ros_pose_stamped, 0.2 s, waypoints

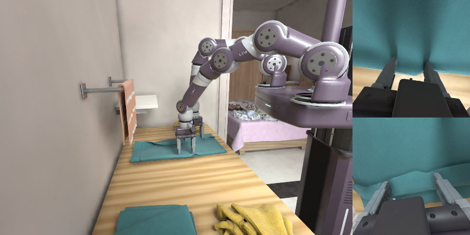R 432 -252 812, -1 0 -100, 91 42 -1, 94. L 464 -75 811, -1 0 -100, -97 -26 0, 60. Base. Camera 405 776 1212, 12 -96 -26, -99 -11 -3
right_pose: {position: {x: 0.4319, y: -0.2517, z: 0.8121}, orientation: {x: -0.537, y: -0.843, z: 0.002, w: 0.003}}
right_gripper: {position: 0.0940}
left_pose: {position: {x: 0.4644, y: -0.0754, z: 0.8108}, orientation: {x: 0.794, y: -0.607, z: -0.003, w: 0.001}}
left_gripper: {position: 0.0596}
base: {forward: 0.0000, left: 0.0000, turn_left: 0.000}

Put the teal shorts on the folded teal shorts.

right_pose: {position: {x: 0.4321, y: -0.2511, z: 0.8081}, orientation: {x: -0.539, y: -0.842, z: 0.002, w: 0.001}}
left_pose: {position: {x: 0.4643, y: -0.0755, z: 0.8047}, orientation: {x: 0.795, y: -0.607, z: -0.007, w: -0.002}}
base: {forward: 0.0005, left: -0.0009, turn_left: 0.000}
